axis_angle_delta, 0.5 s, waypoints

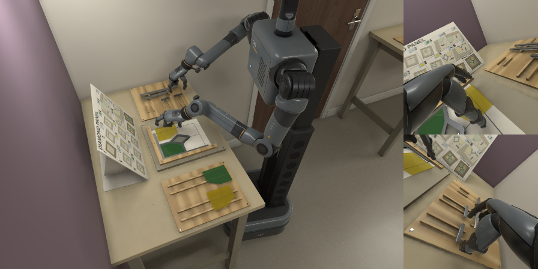R 437 -351 56, 1 0 -100, 100 8 1, 41, tips 17 7 124, 27 86 125, 6 44 75, -13 40 67. L 513 -89 47, 22 -24 -95, -96 14 -26, 96, tips 17 10 123, 29 -103 124, 6 -104 125, -13 -40 66. Base. Camera 539 942 1061, -12 -67 -73, -98 18 0

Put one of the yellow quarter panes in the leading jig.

right position: 0.0 0.0 0.0; gripper: 4.1; thumb: 0.0 0.0 0.0; index: 0.0 0.0 0.0; middle: 0.0 0.0 0.0; ring: 0.0 0.0 0.0
left position: 1.8 0.4 -1.1; rotation: -0.47 0.28 -0.83 0.1; thumb: 0.0 0.1 0.0; index: 0.0 0.0 0.0; middle: 0.0 0.0 0.0; ring: 0.0 0.0 0.0
base: 0.0 0.0 0.0
